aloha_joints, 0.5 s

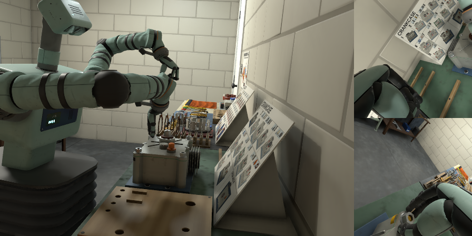R joints 107 21 -76 88 135 -65 -18, 366 169 977, 0 0 -100, -47 88 0, 21, tips 13 22 105, 18 56 105, 3 56 105. L joints 74 135 -41 128 142 -70 34, 362 360 1141, 0 0 -100, -98 20 0, 0, tips 18 -37 67, 14 -40 105, 5 -37 62. Torso joints 200. Camera 741 -872 1241, -26 95 -18, 96 28 6
[1.287, 2.348, -0.715, 2.230, 2.474, -1.222, 0.587, 0.00, 0.018, -0.037, 0.067, 0.014, -0.040, 0.105, 0.005, -0.037, 0.062, 1.859, 0.366, -1.332, 1.534, 2.360, -1.137, -0.322, 0.27, 0.013, 0.022, 0.105, 0.018, 0.056, 0.105, 0.003, 0.056, 0.105, 0.200]

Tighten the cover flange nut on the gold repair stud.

[1.288, 2.348, -0.714, 2.231, 2.475, -1.222, 0.588, 0.00, 0.018, -0.037, 0.067, 0.014, -0.040, 0.105, 0.005, -0.037, 0.062, 1.825, 0.298, -1.275, 1.415, 2.497, -1.336, -0.511, 0.26, 0.013, 0.023, 0.105, 0.018, 0.056, 0.105, 0.003, 0.056, 0.105, 0.200]
